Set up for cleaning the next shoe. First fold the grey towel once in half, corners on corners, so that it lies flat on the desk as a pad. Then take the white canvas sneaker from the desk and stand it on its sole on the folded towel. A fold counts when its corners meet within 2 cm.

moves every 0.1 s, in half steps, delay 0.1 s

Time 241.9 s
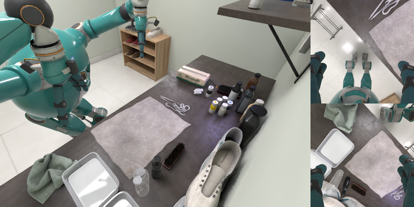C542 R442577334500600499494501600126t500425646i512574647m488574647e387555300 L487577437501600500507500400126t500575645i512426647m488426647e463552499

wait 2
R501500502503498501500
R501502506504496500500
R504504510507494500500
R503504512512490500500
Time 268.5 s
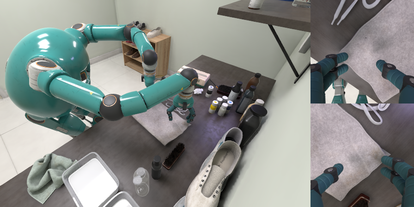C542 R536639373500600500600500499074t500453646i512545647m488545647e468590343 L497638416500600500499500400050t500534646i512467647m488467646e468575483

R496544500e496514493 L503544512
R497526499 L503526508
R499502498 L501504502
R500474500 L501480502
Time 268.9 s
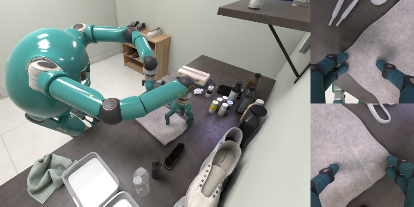C542 R535646373501600500600499499086t500448646i512551646m488551647e467594341 L498645418500600500498500400050t500534646i512467647m488467646e469579486

R500446500 L501450502m500500501
R500418500 L498416501
R500402493500502500500 L494400506
R504400472498508497500 L484398524500496500500
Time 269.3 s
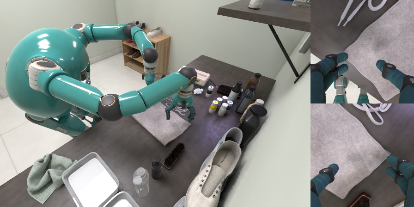C542 R535633373501600500600499499086t500448646i512551646m488551647e468589341 L498632418500600500499500400051t500534646i512467647m488467647e469574486

R509408450496516490500 L474406545500494500500
R513418430494524483500 L461414562500492500500e488444571
R514430418493530481500 L454426569501492502500e484450576
R516440409492532479500 L456434570501492502500e482460573
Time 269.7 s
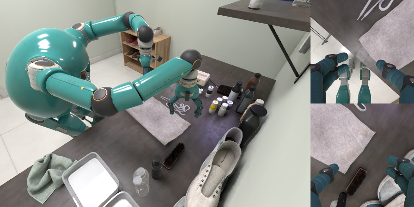C542 R537614361509599496598490485086t500448646i512551646m488551647e466580338 L491613429501600500503500400050t500534646i512467647m488467647e467562497

R519446406492530479500 L462442564501492502500e479464565
R518454401492530479500 L466454552501494502500e483476551
R518462397492532479500 L476466537501496502500e486484537
R520478393492532479500 L488484519
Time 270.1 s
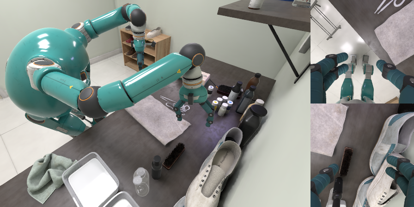C542 R541603340522597487590475464086t500448646i512551646m488551647e461574331 L483602441501600500508500400050t500534646i512467647m488467647e463554511

R523488394492530479500 L497494507501498502500
R522496399493528481500 L500500500
R517498411494524483500e486494485
R513500430493520485500
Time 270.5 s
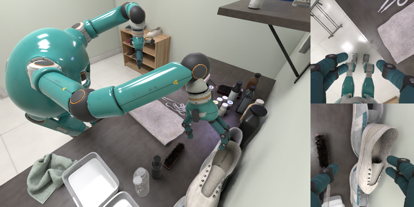C542 R546601318531592476576461448086t500448646i512551646m488551647e458573327 L482600443500600500509500400050t500534646i512467647m488467647e462553513

R509500447495514489500
R506500472499508494500
hold
hold
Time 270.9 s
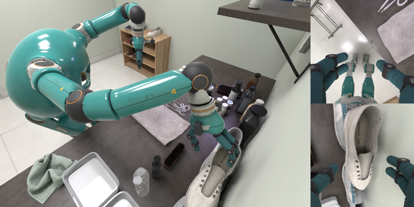C542 R547600308535589471568455442086t500448646i512551646m488551647e456572325 L482600442500600500509500400050t500534646i512467647m488467647e462554513

hold
R511514491t500498500i500502500m500502500
R523530483
R528540480m500502500
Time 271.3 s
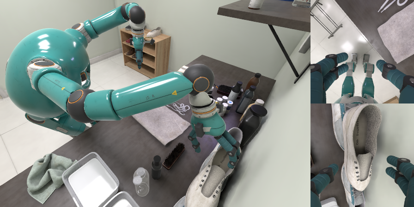C542 R549602307535589471568455442088t500447646i512552646m488552647e457573326 L482600442500600500509500400050t500534646i512467647m488467647e462554513

R528544480
R521550484
R514554489
R507550493
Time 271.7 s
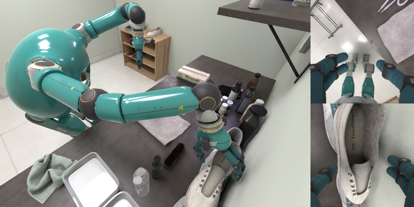C542 R554613303534589471568455442090t500446646i512553646m488553647e461576331 L482600443500600500509500400050t500534646i512467647m488467647e462554513

R503544498
R503534501
R502526499
R500514500
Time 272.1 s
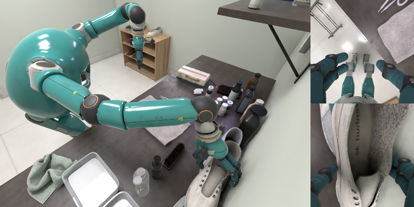C542 R555621303535589471568455442090t500446646i512553646m488553647e461581330 L482600442500600500509500400050t500534646i512467647m488467647e462554513

hold
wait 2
Rt500506500i500495500m500495500
hold
Rt500501500i500495500m500495500
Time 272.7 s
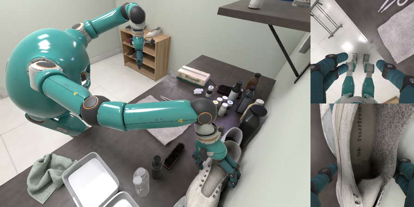C542 R554622303534589471568455442089t500446646i512552646m488552647e461582330 L482600443500600500509500400050t500534646i512467647m488467647e462554513

Rt500499500i500495500m500495500
Ri500495500m500495500
Ri500495500m500495500
Ri500495500m500495500
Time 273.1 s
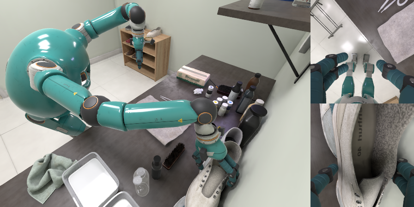C542 R554622302534589471568455442082t500447646i512546646m488546647e461582330 L482600442500600500509500400050t500534646i512467647m488467647e462554513

Ri500495500m500495500
Ri500495500m500495500
Ri500501500m500495500
Ri500501500m500495500
Rm500495500
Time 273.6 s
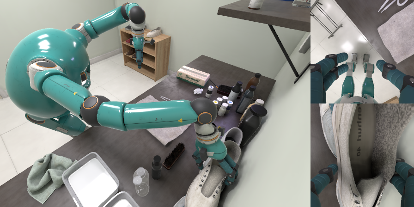C542 R554622302535589471568455442077t500447646i512542646m488539647e461582330 L482600442500600500509500400050t500534646i512467647m488467647e462554513

Rm500495500
Rt500508500i500497500m500497500
R498492501t500517499i500490499m500491498
R498476501t500525498i500484498m500485497
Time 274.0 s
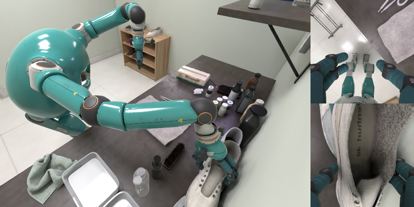C542 R554622303534589471568455442074t500448646i512542646m488536647e461582330 L482600442500600500509500400050t500534646i512467647m488467647e462554513

R495458503t500526497i500484498m500482496
R489444509t500525496i500485498m500479495
R482440513m500478495
R477448519t500525496
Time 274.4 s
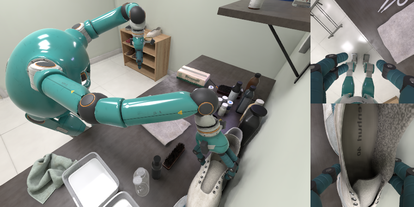C542 R552612304535589471568455442064t500454645i512535645m488534646e460577329 L482600442500600500509500400050t500534646i512467647m488467647e462554513

R477464517e482480478
R486484509
R497494502
hold
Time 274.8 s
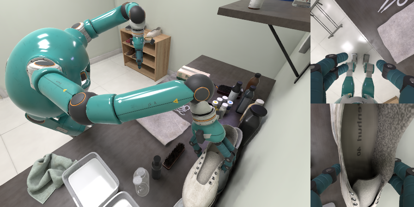C542 R549607307535589471568455442064t500454645i512535646m488534646e457575326 L482600443500600500509500400050t500534646i512467647m488467647e462553513

hold
hold
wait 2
R501496502
hold
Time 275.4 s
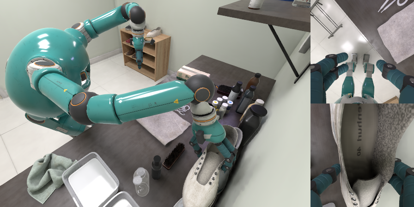C542 R550607306535589471568455442064t500454645i512535646m488534646e457575326 L482600442500600500509500400050t500534646i512467647m488467647e462553513

R498496501
hold
R497496502
R485486514
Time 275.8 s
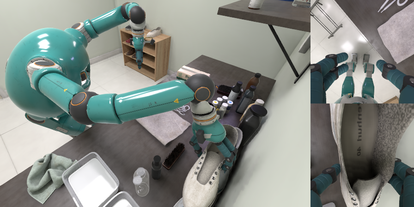C542 R550607307535589471568455442064t500454645i512535646m488534646e457575326 L482600442500600500509500400050t500534646i512467647m488467647e462553513

R469474529498500501500
R456464542
R449462554498496501500
R447460566497478502500
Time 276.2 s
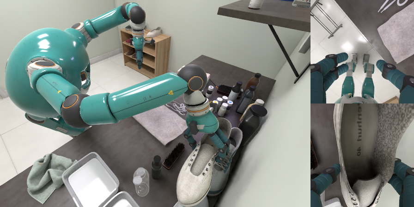C542 R544603312535589470568454442063t500454645i512535646m488534646e453574322 L482600442500600500509500400050t500534646i512467647m488467647e462553513

R448460580494460506500
R448464590495452508500
R447472597495452508500
R448482598494450506500
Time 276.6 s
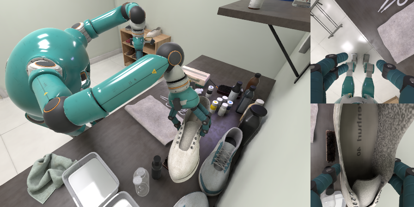C542 R533595329539589476580455462063t500454645i512535646m488534646e447571316 L482600442500600500509500400050t500534646i512467647m488467647e462553513

R452490596493448507500e493488497
R451498599494446509500
R449502603494446509500
R451516602494446509500
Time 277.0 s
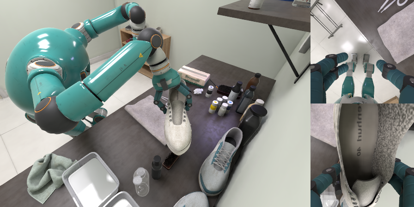C542 R523592350542590487590457497063t500454645i512534646m488534646e444570315 L482600442500600500509500400050t500534646i512467647m488467647e462553513

R453528598493446507500
R456546591493446507500
R459560585495446508500
R464572574495446508500e509524504
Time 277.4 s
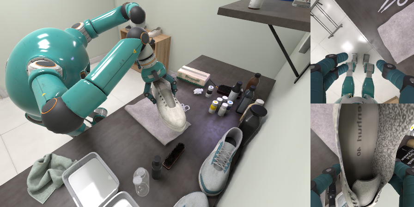C542 R513599371541591498586462535063t500454645i512534646m488534646e447572316 L482600442500600500509500400050t500534646i512467647m488467647e462553513

R468580565493448507500e509526504
R474584552494458506500e511532507
R481586541496470505500e509538504
R486584527498484501500e504532502
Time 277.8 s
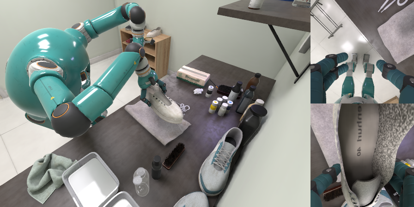C542 R506616386535593508569468565063t500454645i512534646m488534646e449578318 L482600443500600500509500400050t500534646i512467647m488467647e462554513

R490580518500494500500
R495568508
R497558502
R500540500
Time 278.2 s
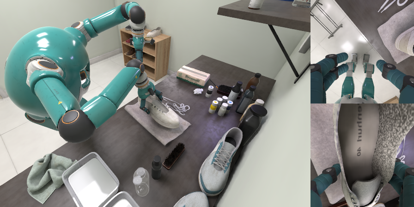C542 R504633390533594510564469570062t500454645i512534646m488534646e450585318 L482600443500600500509500400050t500534646i512467647m488467647e462553513

R498528501
R500512500
R500502500
hold
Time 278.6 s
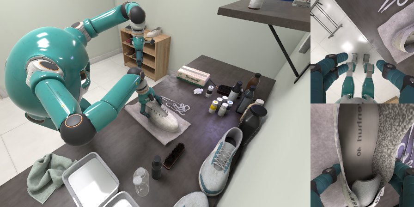C542 R504640390534594510565469570062t500454645i512534646m488533646e450588318 L482600443500600500509500400050t500534646i512467647m488467647e462553513

hold
Rt500512499i500494499m500489498
R500496500t500499500i500499500m500499500
R500484500t500498500i500501500m500501500
R500468500t500498500i500503500m500503500
R500444500t500497500i500505500m500504500
R499426498t500493500i500513500m500513500
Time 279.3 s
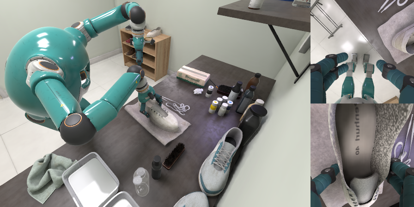C542 R504636390534594510564469570066t500452645i512535646m488535646e450587318 L482600442500600500509500400050t500534646i512467647m488467647e462553513

R493410497t500493500i500515501m500516500
R485398498t500497500m500513500
R469396496t500501500i500506500
R456402494m500502500
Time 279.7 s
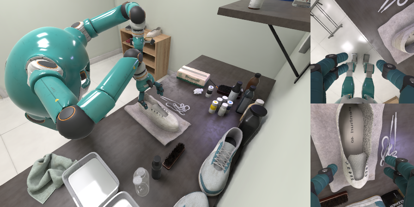C542 R502618390534593510564469570087t500445645i512550647m488549647e450580318 L482600442500600500509500400050t500534646i512467647m488467647e462553513

R452410495e488454496
R455422495
R464438495
R473456495
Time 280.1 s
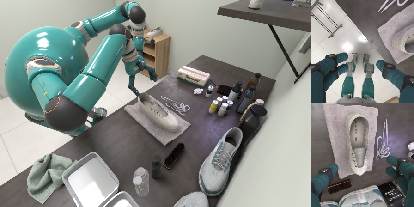C542 R492598389534593510564469570087t500447645i512551646m488551647e448570318 L482600443500600500509500400050t500534646i512467647m488467647e462552513

R486476497
hold
hold
hold
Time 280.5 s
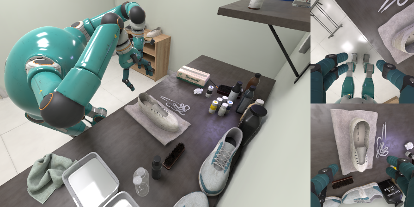C542 R489592388534594510564469570087t500447645i512551646m488551647e447568318 L482600443500600500509500400050t500534646i512467647m488467647e462553513

hold
hold
R501502502
hold
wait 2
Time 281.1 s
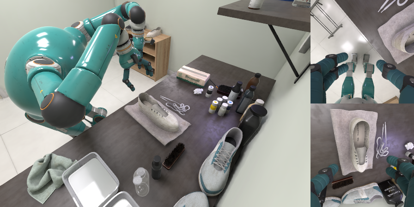C542 R489592389534594510564469570087t500447645i512551646m488551647e447568318 L482600442500600500509500400050t500534646i512467647m488467647e462552513

hold
hold
hold
hold
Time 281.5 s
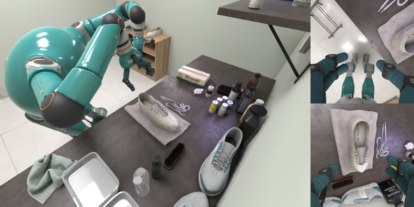C542 R489592389534594510564469570087t500447645i512551646m488551647e447568318 L482600443500600500509500400050t500534646i512467647m488467647e462552513

hold
hold
hold
hold
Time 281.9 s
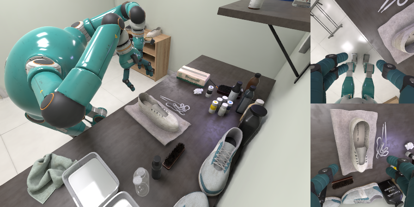C542 R489592389534594510564469570087t500447645i512551646m488551647e447568318 L482600443500600500509500400050t500534646i512467647m488467647e462552513

done
